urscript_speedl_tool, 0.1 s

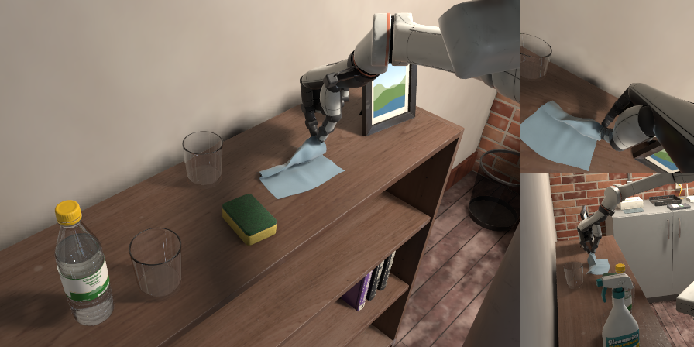R 144 620 936, 0 100 0, -54 0 84, 0, tips 21 56 175, 23 77 177, 9 64 89, -14 61 79, -31 59 72. Camera 1631, 2 62 79, 100 -3 0

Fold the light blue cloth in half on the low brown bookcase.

speedl(in_tool([0.003, 0.097, 0.015, 0.00, 0.00, 0.00]), a=5)
rq_move(255)
set_thumb([0.000, 0.000, 0.000])
set_index([0.000, 0.000, 0.000])
set_middle([0.000, 0.000, 0.000])
set_ring([0.000, 0.000, 0.000])
set_little([0.000, 0.000, 0.000])
